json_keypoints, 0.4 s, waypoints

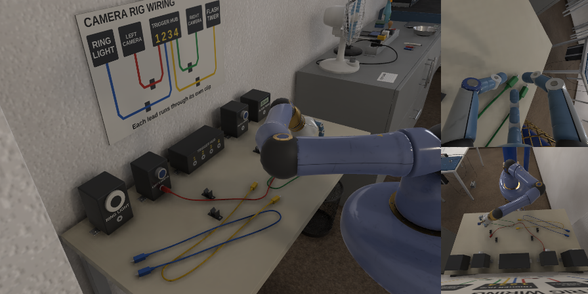R 436 -260 823, -22 -67 -70, -93 -7 36, 31, tips 0 -24 147, 21 12 147, -20 12 147. Base. Camera 72 730 1456, 53 -66 -54, -80 -60 -5
{"arm": {"points": [462.3, -178.9, 907.3, 459.5, -258.0, 813.6, 411.8, -261.4, 831.8], "thumb": [0.0, -23.7, 146.5], "index": [20.6, 11.8, 146.8], "middle": [-20.1, 11.6, 146.8]}, "base": [0.0, 0.0, 0.000]}

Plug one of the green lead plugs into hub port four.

{"arm": {"points": [447.5, -186.8, 886.7, 442.7, -265.2, 792.3, 394.9, -267.0, 810.1], "index": [20.6, 11.8, 146.7]}, "base": [0.1, 0.0, 0.000]}
